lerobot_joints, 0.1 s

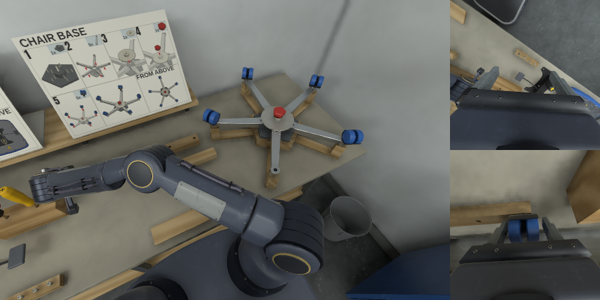R joints -42 94 27 36 -83 61 81, 573 290 834, 61 0 -79, -1 100 -1, 72. L joints -21 -26 -36 110 -35 87 17, 228 425 1083, 0 0 -100, -48 88 0, 110. Torso joints 504. Base. Camera 37 -28 1507, 51 -25 -82, -43 -90 0
{"right_j1.pos": -41.7, "right_j2.pos": 94.4, "right_j3.pos": 26.8, "right_j4.pos": 36.0, "right_j5.pos": -83.2, "right_j6.pos": 60.9, "right_j7.pos": 81.2, "right_grip.pos": 66, "left_j1.pos": -21.1, "left_j2.pos": -26.2, "left_j3.pos": -36.0, "left_j4.pos": 110.0, "left_j5.pos": -34.7, "left_j6.pos": 87.1, "left_j7.pos": 16.6, "left_grip.pos": 100, "t1.pos": 504.2, "forward.pos": 0.0, "left.pos": 0.0, "turn_left.pos": 0.0}

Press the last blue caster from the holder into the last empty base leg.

{"right_j1.pos": -41.6, "right_j2.pos": 94.2, "right_j3.pos": 26.6, "right_j4.pos": 36.6, "right_j5.pos": -83.5, "right_j6.pos": 60.4, "right_j7.pos": 82.1, "right_grip.pos": 29, "left_j1.pos": -21.1, "left_j2.pos": -26.2, "left_j3.pos": -36.0, "left_j4.pos": 110.0, "left_j5.pos": -34.7, "left_j6.pos": 87.1, "left_j7.pos": 16.6, "left_grip.pos": 100, "t1.pos": 504.2, "forward.pos": 0.1, "left.pos": 0.0, "turn_left.pos": 0.0}
